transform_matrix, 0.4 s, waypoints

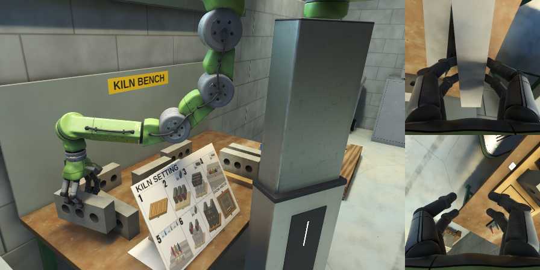R 274 -409 211, 1 0 -100, 31 95 0, 57, tips 19 -36 146, 18 37 146, -18 36 147, -18 -37 146. L 199 623 153, 0 0 -100, -70 71 0, 43, tips 18 28 146, 18 -31 146, -18 -31 146, -18 28 146. Base. Camera -662 583 681, 85 -39 -35, -40 -91 3
right matrix: -0.950 0.313 0.006 0.274 0.313 0.950 0.001 -0.409 -0.006 0.003 -1.000 0.211; gripper: 0.057; thumb: 0.019 -0.036 0.146; index: 0.018 0.037 0.146; middle: -0.018 0.036 0.147; ring: -0.018 -0.037 0.146
left matrix: -0.711 -0.703 0.001 0.199 -0.703 0.711 -0.004 0.623 0.002 -0.004 -1.000 0.153; gripper: 0.043; thumb: 0.018 0.028 0.146; index: 0.018 -0.031 0.146; middle: -0.018 -0.031 0.146; ring: -0.018 0.028 0.146
base: 0.000 0.000 0.000

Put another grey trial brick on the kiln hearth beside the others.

right matrix: -0.950 0.313 0.007 0.274 0.313 0.950 0.003 -0.410 -0.006 0.005 -1.000 0.211
left matrix: -0.726 -0.688 0.000 0.200 -0.688 0.726 -0.005 0.621 0.003 -0.004 -1.000 0.176; gripper: 0.028; thumb: 0.018 -0.005 0.131; index: 0.018 0.017 0.123; middle: -0.018 0.018 0.122; ring: -0.018 -0.017 0.122
